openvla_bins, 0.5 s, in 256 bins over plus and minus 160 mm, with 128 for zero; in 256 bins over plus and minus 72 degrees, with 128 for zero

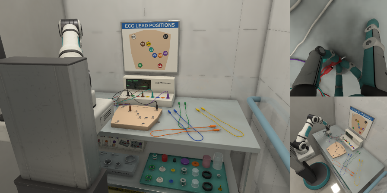R -424 82 1425, 3 94 35, 4 -35 94, 9, tips 0 -12 132, 102 -33 138, 6 11 133, -6 11 133, -100 -33 140. Base. Camera 570, -3 -94 -35

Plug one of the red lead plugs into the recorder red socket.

106 109 121 128 128 128 0 128 128 128 128 128 128 128 128 128 128 128 128 128 128 128 128 128 128
